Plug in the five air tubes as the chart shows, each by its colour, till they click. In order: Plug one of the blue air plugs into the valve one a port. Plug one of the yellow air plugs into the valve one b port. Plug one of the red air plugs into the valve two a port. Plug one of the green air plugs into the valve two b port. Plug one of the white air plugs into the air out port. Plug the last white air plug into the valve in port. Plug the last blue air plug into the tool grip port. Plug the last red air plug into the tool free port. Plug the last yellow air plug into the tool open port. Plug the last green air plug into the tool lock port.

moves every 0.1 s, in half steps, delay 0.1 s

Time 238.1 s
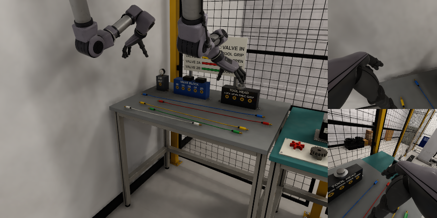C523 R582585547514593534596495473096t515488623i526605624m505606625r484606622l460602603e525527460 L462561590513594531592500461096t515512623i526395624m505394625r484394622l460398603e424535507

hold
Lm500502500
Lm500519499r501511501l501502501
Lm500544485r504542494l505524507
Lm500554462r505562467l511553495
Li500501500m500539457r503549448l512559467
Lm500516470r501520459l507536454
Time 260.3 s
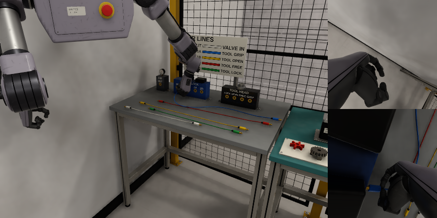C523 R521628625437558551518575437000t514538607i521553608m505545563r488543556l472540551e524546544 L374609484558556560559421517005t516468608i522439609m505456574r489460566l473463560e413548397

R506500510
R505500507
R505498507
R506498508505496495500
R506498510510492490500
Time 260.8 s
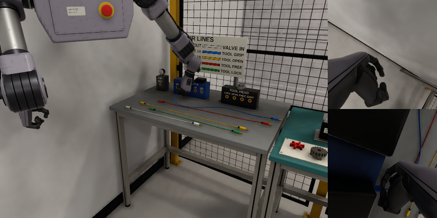C523 R522629626437558551518575437000t513538607i521553608m505545563r488543556l472540551e522545547 L374609484558556560559421517005t516468608i522439609m505456574r489460566l473463560e413548396

R508496510515488489500
R510492510515488489500
R513490513515488489500
R514488518513488489500
R515486524
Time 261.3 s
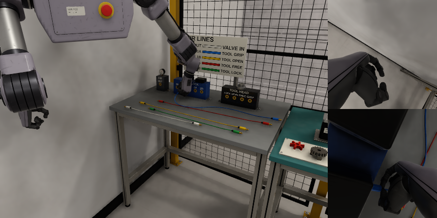C523 R522629626437558551531579448000t513539607i521553609m505545563r488543556l472540551e525547541 L373609484558556560559421517005t516468608i522439609m505456574r489460566l473463560e413548396

R516482528505498495500
R520478529505500497500
R515482522
R515480522
R515480524
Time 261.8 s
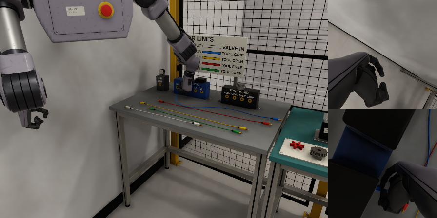C523 R523628628437558551533580449000t514539607i521554609m505545563r488543556l472540551e524546543 L373609483558556560559421517005t516468608i522439609m505456574r489460566l473463560e413548396

R512488519
R509494516
R511496517
R513498513
R516494512
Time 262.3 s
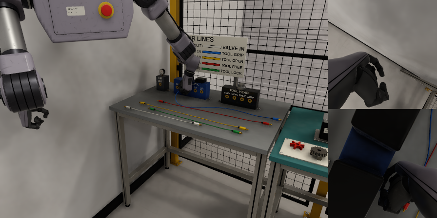C523 R523628629437558551533580450000t514539607i521553609m505545563r488543556l472540551e523546545 L373609484558556560559421517005t516468608i522439609m505456574r489460566l473463560e413548396

R518490510t503507497i500492496
R518484510t502504499i499495498m500500502r500499502l500500501
R516482512t502503499i500496498m500499504r500499503l500499503
R508490508i499495497m500499504r500499504
R502500502t502505498i499493496l500499502
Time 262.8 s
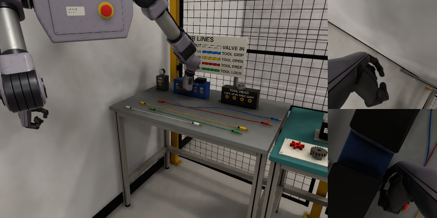C523 R524627629437558551533580450000t514538608i521554610m505544566r488542558l472539553e524546543 L373609484558556560559421517005t516468608i522439609m505456574r489460566l473463560e413548396

R497502495t502506498
R492500490t502507497i499493496
R492500490i499492495m500500499r500500499
R495502493t502508496l500500499
Rt502509496i500491495r500500498
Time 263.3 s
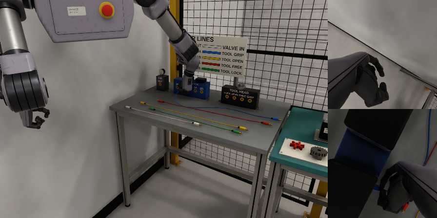C523 R523628628438558552534580451000t515538608i521552609m505544566r488542559l473539554e526547540 L374609484558556560559421517005t516468608i522439609m505456574r489460566l473463560e413548397

Rt502509495m500501499l500501499
Rt502510495i499490494l500501499
R502500502t502511494i499490493m500501498r500501499
R505500507
R506498512t502510495i499490494m500500498r500501498l500500499
R509494514t502511494i499489493
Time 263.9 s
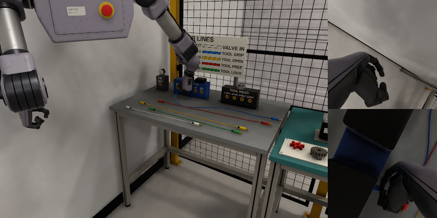C523 R523628628437558551534580450000t514539608i521552610m505545564r488543557l472540552e525547542 L374609484558556560559421517005t516468608i522439609m505456574r489460566l473463560e413548396

R512486517t503512494
R514480520
R514478522i499488492
R511480523
R511486523
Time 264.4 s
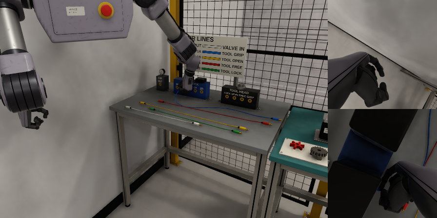C523 R524627629437559551533580449000t512541608i521553611m505545563r488543556l472540551e524546544 L373609483558556560559421517005t516468608i522439609m505456574r489460566l473463560e413548396

R509492523
R510498521
R512500519
R517496516
R522488513
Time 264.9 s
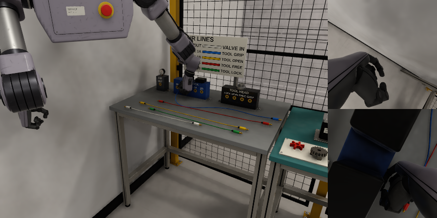C523 R524629629437558551533580449000t511540608i521552610m505545563r488543556l472540551e523546545 L373609483558556560559421517005t516468608i522439609m505456574r489460566l473463560e413548396

R520480513
R515476514
R508486510
R499500504
R494502499t506512494i499486491
